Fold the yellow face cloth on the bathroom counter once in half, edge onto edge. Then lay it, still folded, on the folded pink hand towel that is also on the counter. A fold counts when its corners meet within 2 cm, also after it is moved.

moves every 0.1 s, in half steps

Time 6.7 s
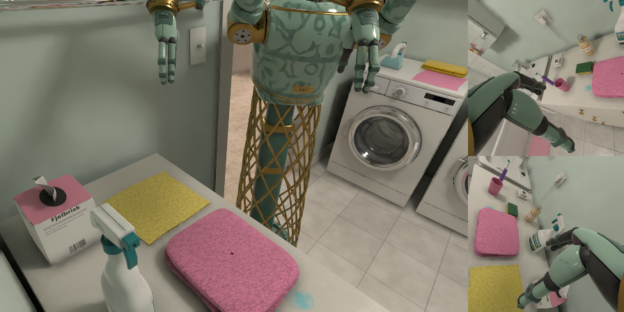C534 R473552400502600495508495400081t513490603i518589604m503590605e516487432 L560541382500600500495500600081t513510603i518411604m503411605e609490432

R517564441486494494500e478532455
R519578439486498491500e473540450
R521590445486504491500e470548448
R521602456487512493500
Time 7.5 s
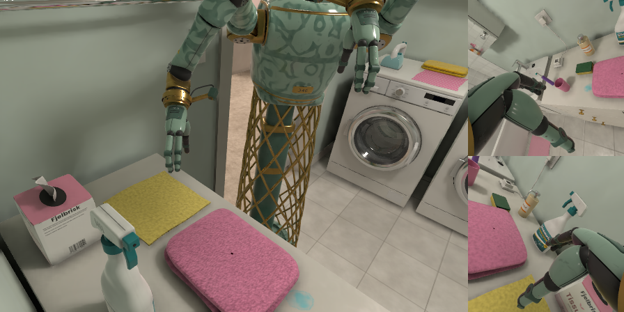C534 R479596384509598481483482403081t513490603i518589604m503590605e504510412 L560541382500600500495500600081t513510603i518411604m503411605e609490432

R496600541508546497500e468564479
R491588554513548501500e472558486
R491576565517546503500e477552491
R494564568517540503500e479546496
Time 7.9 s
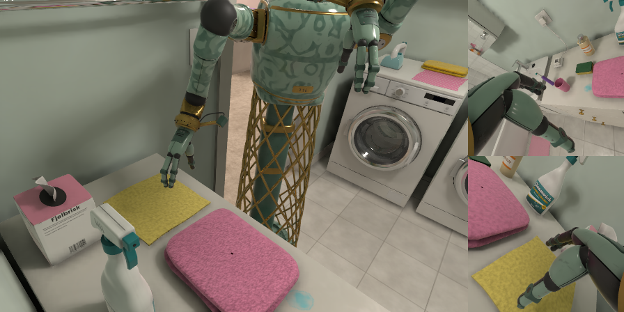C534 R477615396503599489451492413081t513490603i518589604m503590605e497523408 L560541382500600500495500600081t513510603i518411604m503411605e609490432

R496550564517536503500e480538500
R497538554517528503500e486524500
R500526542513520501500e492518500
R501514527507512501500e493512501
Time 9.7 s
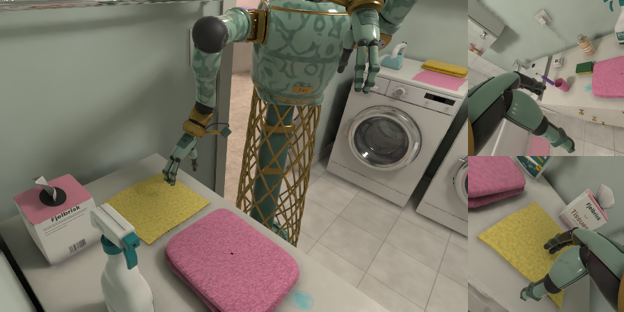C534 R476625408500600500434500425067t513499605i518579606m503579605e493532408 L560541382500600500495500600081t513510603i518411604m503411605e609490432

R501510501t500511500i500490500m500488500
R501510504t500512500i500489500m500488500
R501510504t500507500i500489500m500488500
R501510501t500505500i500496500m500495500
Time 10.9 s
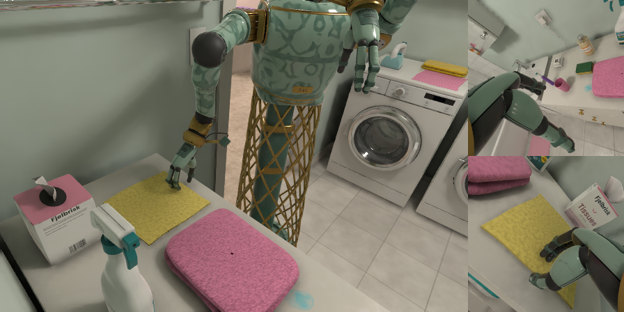C534 R476632408500600500434500425031t513518604i518561605m504562605e493539408 L560541382500600500495500600081t513510603i518411604m503411605e609490432

R501510501
R501510504
R501510504
R501500501
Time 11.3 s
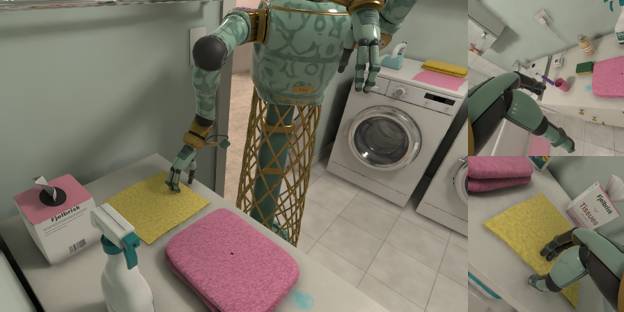C534 R476633409500600499434499425035t513516604i518563605m504564605e493541409 L560541382500600500495500600081t513510603i518411604m503411605e609490432

R501498501m500500501
Ri500501500
hold
Rm500500501
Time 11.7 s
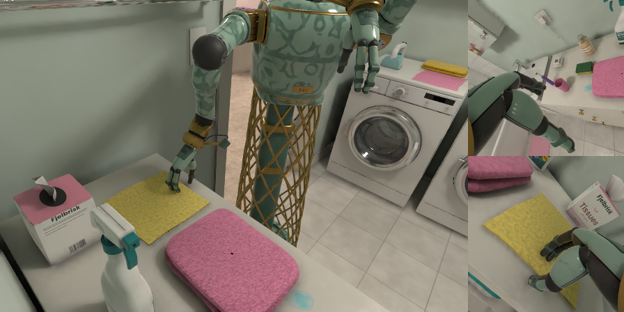C534 R476633408500600500434500425035t512515604i518562605m504563605e493541409 L560541382500600500495500600081t513510603i518411604m503411605e609490432

Ri500502501
hold
R507502510499500501500
R518502521497500503500
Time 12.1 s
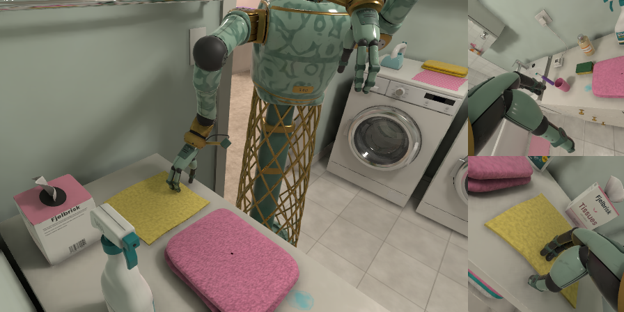C534 R477633409499600499434498425036t512515604i518564606m504564606e493541409 L560541382500600500495500600081t513510603i518411604m503411605e609490432

R528502531496500504500
R532502535496500504500
R531506534489500508500
R528508531480500517500i500499499m500498499
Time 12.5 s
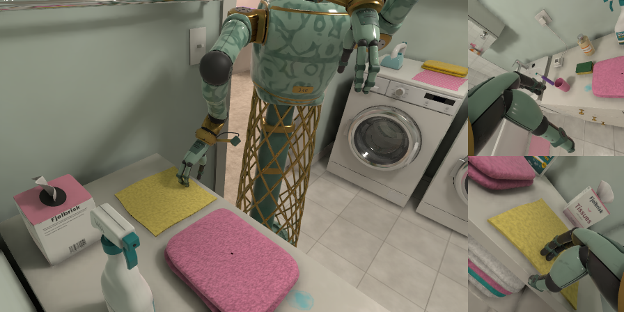C534 R482634416492599491434488426037t512515604i518565606m504565606e497549409 L560541382500600500495500600081t513510603i518411604m503411605e609490432

R525510528476500521500
R521510524474500523500
R518510521474500523500m500498500
R516510518474500523500
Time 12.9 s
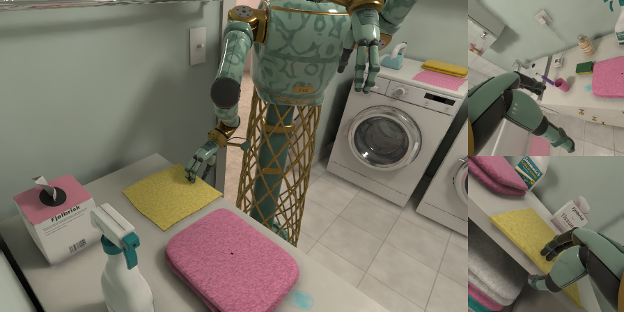C534 R486636420476593472438463431036t513515604i518564605m504564605e502565414 L560541382500600500495500600081t513510603i518411604m503411605e609490432

R511506514482500518500e528542523
R507502507
Ri500499500m500497499
hold
hold
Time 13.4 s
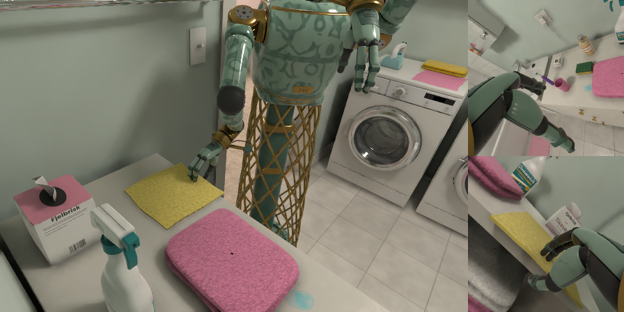C534 R487636421470589467441455433035t513515604i518563605m503563605e506570417 L560541382500600500495500600081t513510603i518411604m503411605e609490432

hold
R501500501499498499500t500505500i500496500m500495500
R500498500e510494496
R499496499i500496500e514492494
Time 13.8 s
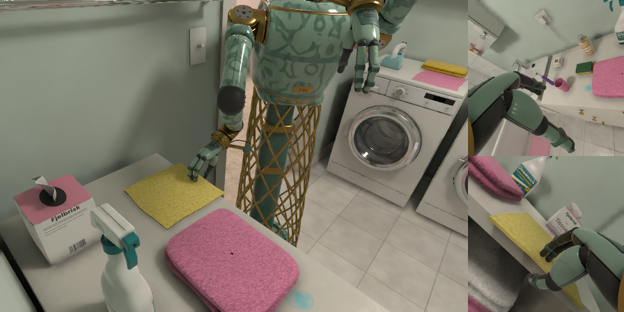C534 R486636420471590466441455433030t513518604i518561605m503561605e507570417 L560541382500600500495500600081t513510603i518411604m503411605e609490432

R497498497t500504500i500496500m500495500e510492493
R497498497t500503500i500496500m500495500e504494493
R497498497t500503500i500496500m500495500
R497498497t500504500i500496500m500495500
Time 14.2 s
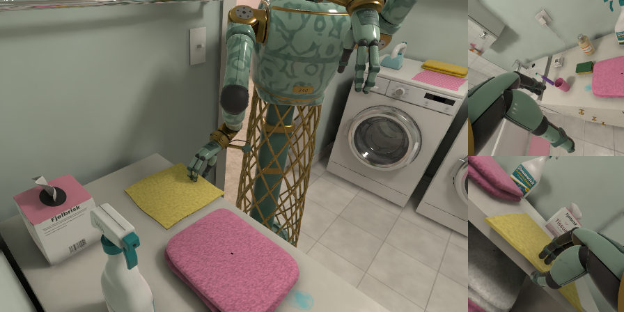C534 R485635419471590466441455433021t513522604i518556605m503556605e508569416 L560541382500600500495500600081t513510603i518411604m503411605e609490432

R497496497t500504500i500496500m500495500
R497498497t500504500i500496500m500495500
R499498499t500504500i500496500m500495500
R499498499t500504500i500496500m500495500
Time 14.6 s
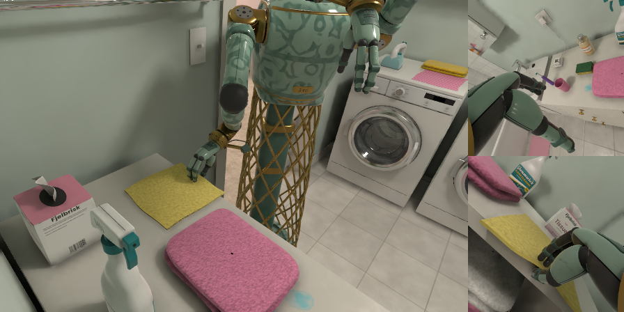C534 R485635418471590466441455433012t513526604i517551605m503550605e508568415 L560541382500600500495500600081t513510603i518411604m503411605e609490432

Rt500504500i500496500m500495500
Rt500504500i500496500m500495500
R501500501t500504500i500496500m500495500
Rt500501500i500495500m500499499
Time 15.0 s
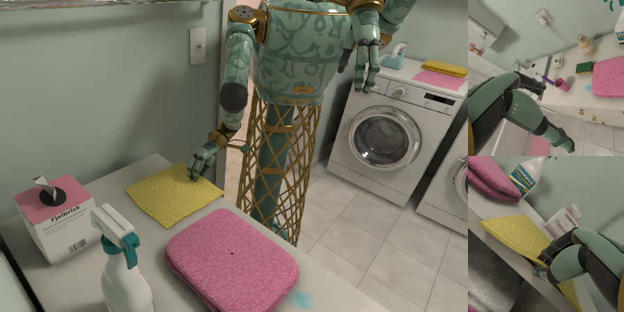C534 R484634418471589466441455433005t513530605i518547605m503547606e507568415 L560541382500600500495500600081t513510603i518411604m503411605e609490432

R500500500503500497500t500499500i500495500
R497488497511500492500i500495500
R490472493520500483500i500494499
R484462484524500479500t500503499i500498499
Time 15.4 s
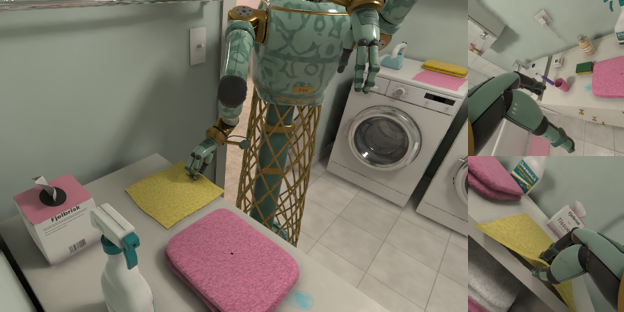C534 R483631417478594474439466429004t513528605i518543606m503547605e506561411 L560541382500600500495500600081t513510603i518411604m503411605e609490432

R477456477524502479500t501510497i499494498m500497499
R470456470523502480500t501518494i499491496m500495498
R466462463521502479500t502521492i499487494m500494497e462382496 Le499502496
R461474457523500477500
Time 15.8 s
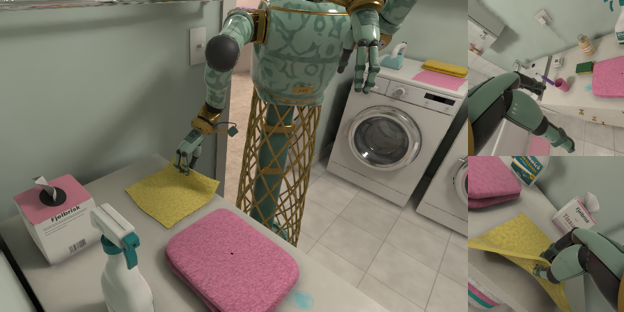C534 R477623410494599492434490426000t513531604i517543606m503543603e498537407 L560541382500600500495500600081t513510603i518411604m503411605e609490432

R456484453524500479500
R455494452524500479500
R456504450524500479500
R458514455524502479500
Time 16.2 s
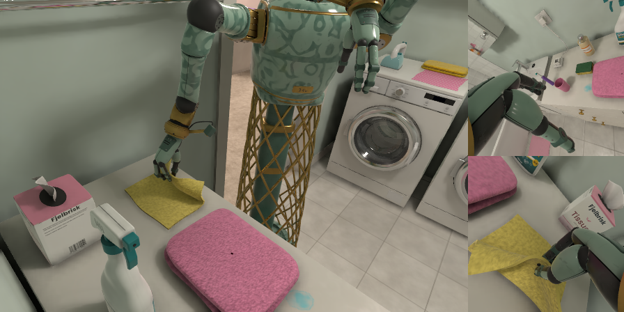C534 R468621400511599511435515426000t511531604i514543605m503542603e489522411 L560541382500600500495500600081t513510603i518411604m503411605e609490432

R463522460524500479500
R469524466524500479500
R473522473521500482500i502486494
R480520483513500490500
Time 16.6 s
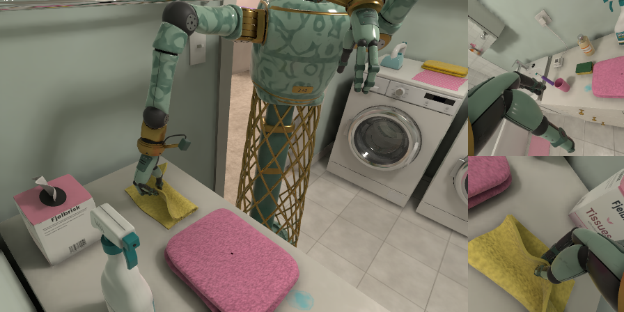C534 R461627391526592528439539431000t512531604i515543606m503542603e476528418 L560541382500600500495500600081t513510603i518411604m503411605e609490432

R489518491m501498500
R497510497
hold
Rm500498499
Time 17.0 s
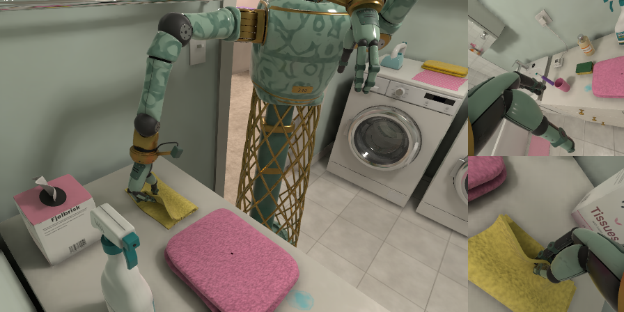C534 R459629390527591530439541432000t514532604i521542605m504542603e474533419 L560541382500600500495500600081t513510603i518411604m503411605e609490432

hold
hold
hold
R503500503497500503500t501514494i496491496m500502500
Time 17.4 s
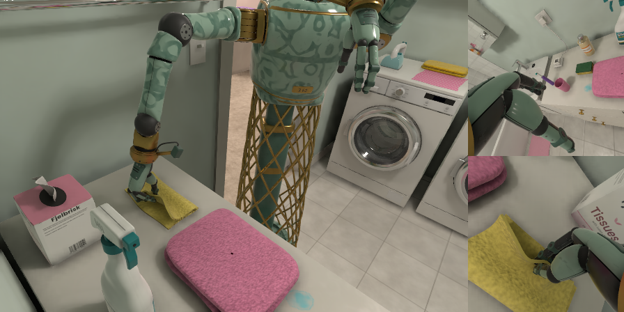C534 R459629390527591530439541432000t514532604i521542605m504542603e474533419 L560541382500600500495500600081t513510603i518411604m503411605e609490432

R504498504494500506500t499495501i497508502m500517504
R506498503493500507500t499473501i500528502m500532503
R506498503493500507500t500465501i501538500m500534502
R504498504493500507500t500469499i499532498m500522499
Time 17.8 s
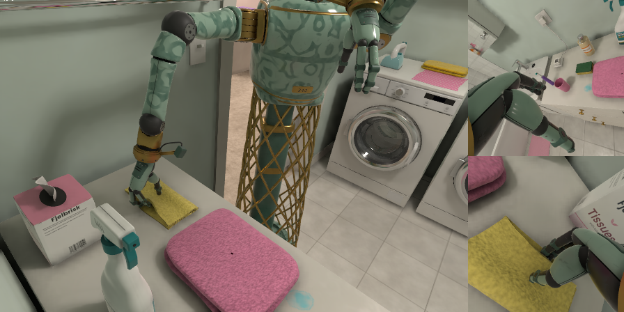C534 R459629390523594526437534430041t512513606i520564608m503569607e477532417 L560541382500600500495500600081t513510603i518411604m503411605e609490432

R501498504493500504500t500484498m500513498
R501498504493500504500
R503498503493500507500
R503498503493500507500
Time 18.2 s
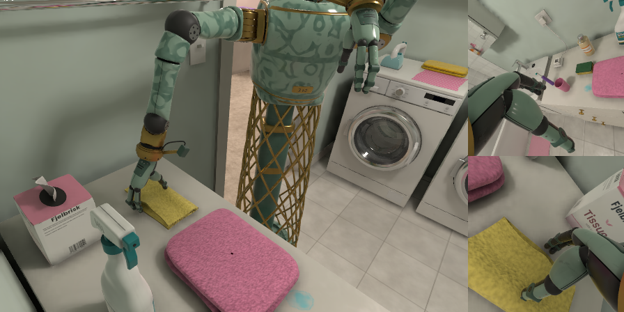C534 R459629390519596520436528428072t512497604i518582605m503581605e479531416 L560541382500600500495500600081t513510603i518411604m503411605e609490432

R503498503493500507500
R503498503493500507500
R503500503493500507500
R503500503493500507500
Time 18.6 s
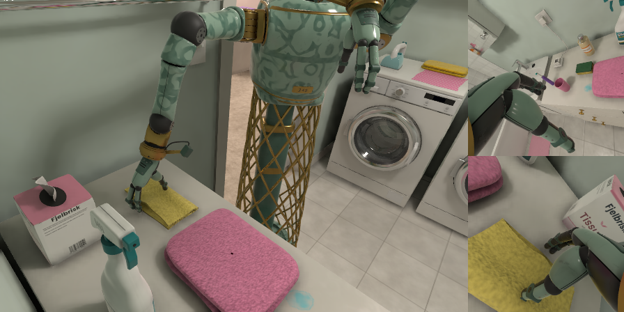C534 R458629389514598515435520427072t512497604i518582605m503582605e482531414 L560541382500600500495500600081t513510603i518411604m503411605e609490432

R503498503493500507500
R503498503493500507500
R503498503494500506500
hold
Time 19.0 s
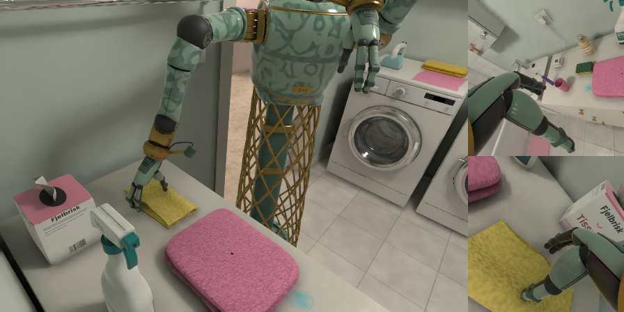C534 R458629389509599510434513426072t512497604i518582605m503582605e485532412 L560541382500600500495500600081t513510603i518411604m503411605e609490432

R503500503499500501500
hold
hold
R489486517493496504500
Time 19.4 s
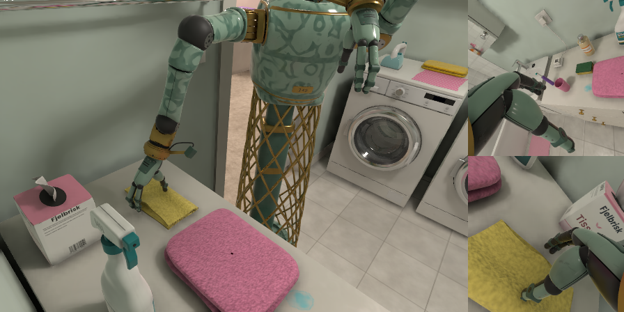C534 R458630389508599509434513426072t512497604i518582605m503582605e486532412 L560541382500600500495500600081t513510603i518411604m503411605e609490432

R474476534486490511500
R465478547482484516500
R459484552477480517500
R463494548480484514500
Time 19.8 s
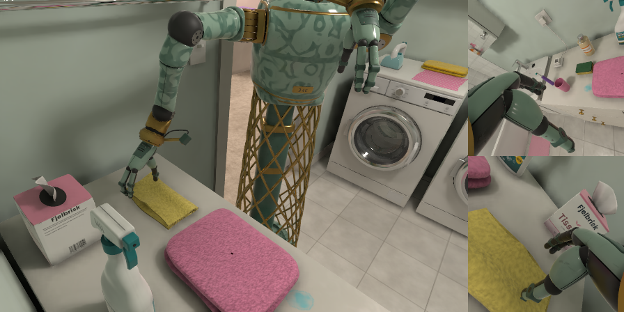C534 R450625398498600496442495418072t512497604i518582605m503582605e478532416 L560541382500600500495500600081t513510603i518411604m503411605e609490432

R473506538484488513500
R489516523491492508500
R501524510
R507524507
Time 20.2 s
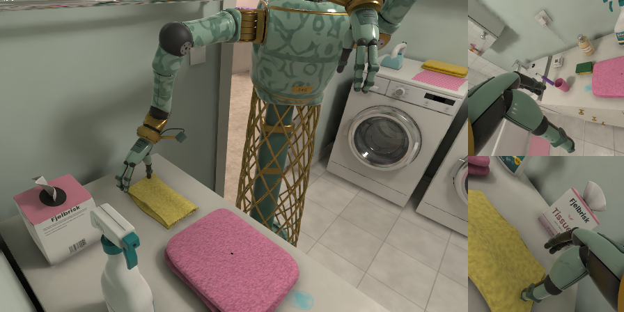C534 R446629403493599488448486416072t512497604i518582605m503582605e474538419 L560541382500600500495500600081t513510603i518411604m503411605e609490432

R508520509
R506512506
R503500503
R503482503
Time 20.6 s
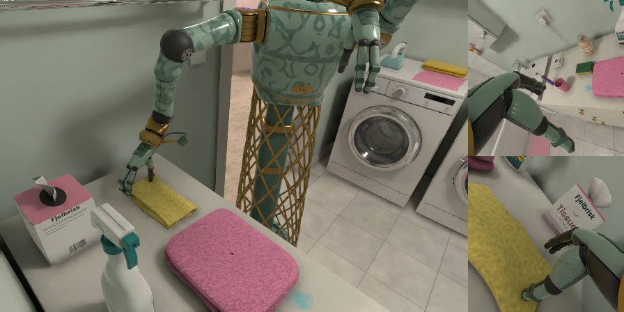C534 R447631403493599488448486416072t512498604i518582605m503582605e474541419 L560541382500600500495500600081t513510603i518411604m503411605e609490432

R503466500500498500500t501499500
R516470487503486500500
R528484477506472500500
R534490472506466500500
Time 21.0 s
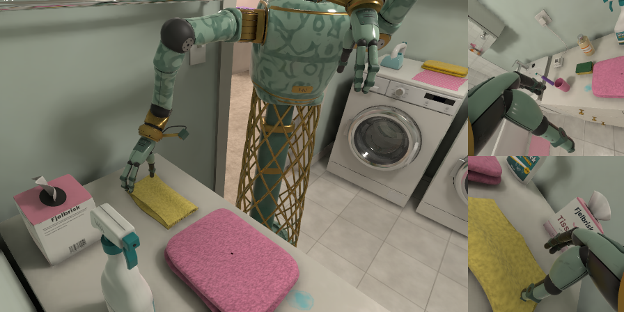C534 R450626401494599490458488410073t513497604i518582605m503582605e476535418 L560541382500600500495500600081t513510603i518411604m503411605e609490432

R535492470507466499500
R533496470508466500500
R533498473508466500500
R534500472507466499500
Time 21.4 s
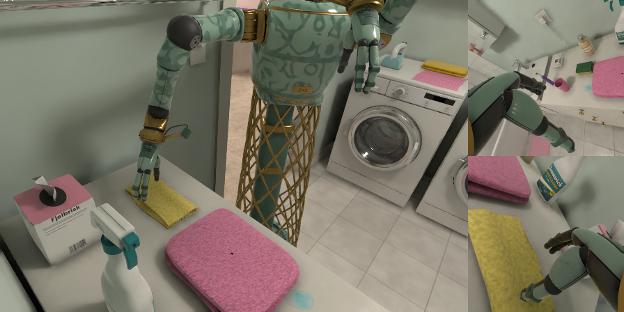C534 R457625394496600495483495402073t513497604i518582605m503582605e480533415 L560541382500600500495500600081t513510603i518411604m503411605e609490432

R534502472507466499500
R534504472506466500500
R535506470506466500500
R535508473507466499500
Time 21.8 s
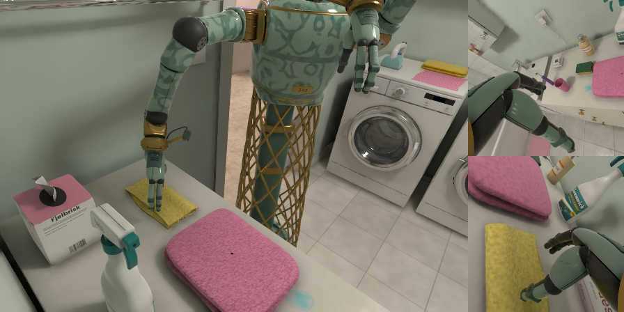C534 R464626387497600500509500400073t513497604i518582605m503582605e483534413 L560541382500600500495500600081t513510603i518411604m503411605e609490432

R535510473507466499500
R534512472507466499500
R534514472507468499500
R530512479506472500500
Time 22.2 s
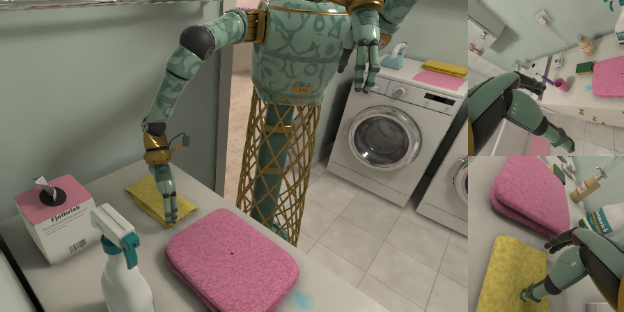C534 R472629380498600505535506406073t513497604i518582605m503582605e487538411 L560541382500600500495500600081t513510603i518411604m503411605e609490432

R524510485504478501500
R516504493
R507500501500498500500
hold
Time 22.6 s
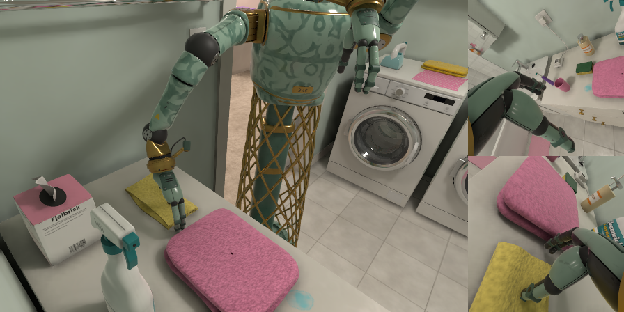C534 R475631378497600507544508411073t513497604i518582605m503582605e489540410 L560541382500600500495500600081t513510603i518411604m503411605e609490432

R501498504
hold
hold
R501506507500502500500t500507500i500495500m500495500
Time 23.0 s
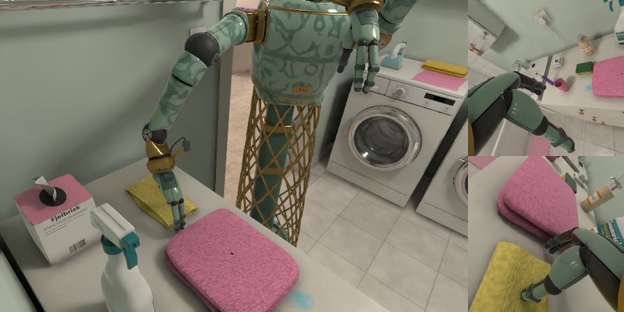C534 R475631378497600507544508410073t513497604i518582605m503582605e489540410 L560541382500600500495500600081t513510603i518411604m503411605e609490432

R500512514500504500500
R500512514i500495500m500495500
R501508510501500501500t500506500i500495500m500495500
Rt500506500i500495500m500495500
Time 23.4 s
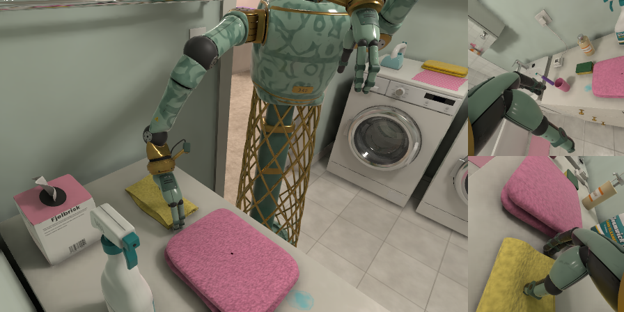C534 R474633380497600508542508410060t513504604i518576605m503576605e488542410 L560541382500600500495500600081t513510603i518411604m503411605e609490432

R501500507501500501500t500506500i500495500m500495500
R501500507503500500500t500506500i500495500m500495500
R500500506503500500500t500506500i500495500m500495500
R500502506501500501500i500495500m500495500
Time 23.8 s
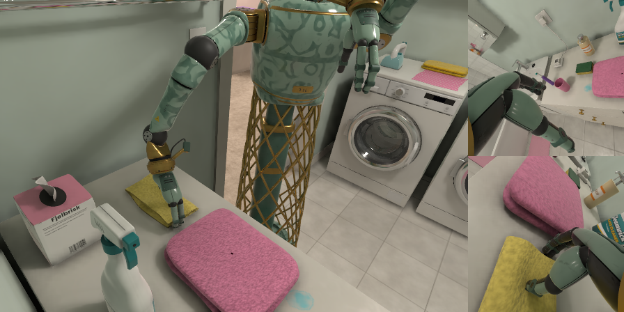C534 R474633381496599509542510410050t512508604i518571605m504570605e489542410 L560541382500600500495500600081t513510603i518411604m503411605e609490432

R501502507501500501500t500505500i500495500m500495500
R501502507503500503500t500505500i500495500m500495500
R501502507504500501500i500495500m500495500
R500502508504500501500t501505500i500495500m500495500
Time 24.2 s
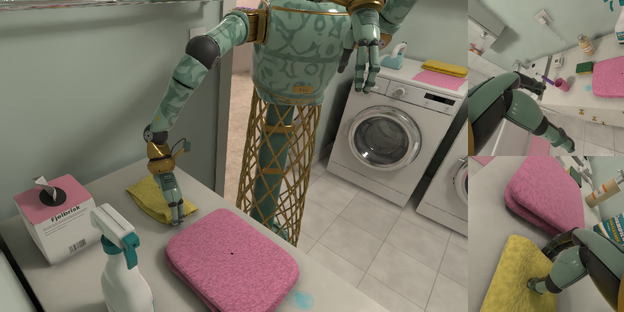C534 R474633381495599511542512410042t512512604i517567605m504565605e489542410 L560541382500600500495500600081t513510603i518411604m503411605e609490432

R500502508506500503500i500495500m500495500
R500502508t501504500i500495500m500495500
R500502508504500504500t501504500i500495500m500495500
R500502508507500504500t500504500i500495500m500495500
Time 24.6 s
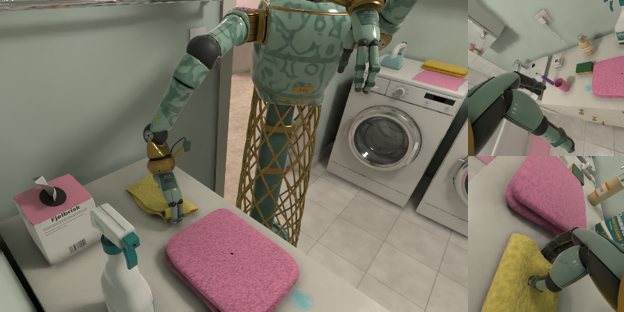C534 R473633382494599514542515411034t512515604i518564605m504560605e490541410 L560541382500600500495500600081t513510603i518411604m503411605e609490432

R499502507507500504500t500504500i500495500m500495500
R499504507507500504500t500504500i500495500m500495500
R500504508510500504500t500504500i500495500m500495500
R499504510510500504500t500504500i500495500m500495500
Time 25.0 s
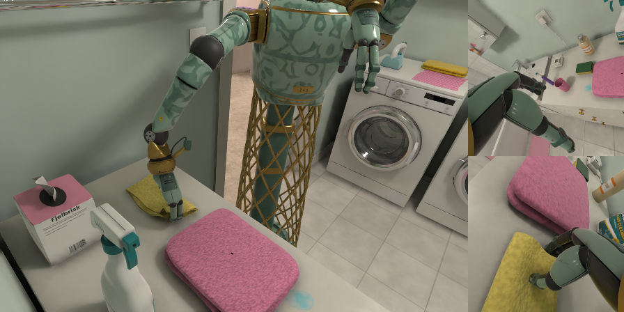C534 R473633382491598519541521412025t512519604i517559605m504554605e492541409 L560541382500600500495500600081t513510603i518411604m503411605e609490432

R499502510508500506500t500505500i500495500m500495500
R499502510t500505500i500495500m500495500
R499502510t500505500i500495500m500495500
Rt500505500i500495500m500494500
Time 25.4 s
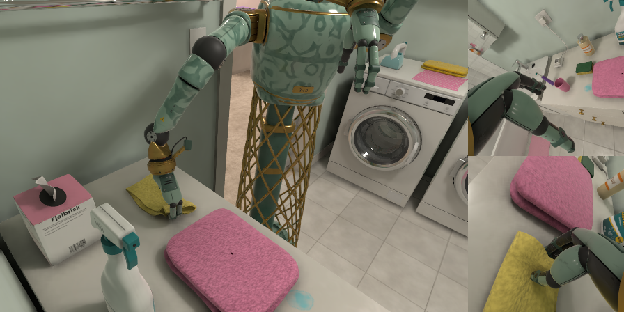C534 R472633383489597523541525412016t512523605i518554605m504548606e492541409 L560541382500600500495500600081t513510603i518411604m503411605e609490432

Rt501506500i500495500m500494500
R503498506t501507500i500494500m500494500
R503496506t501506499i500494499m500493499
R503490503t501503499i500492499m500493499
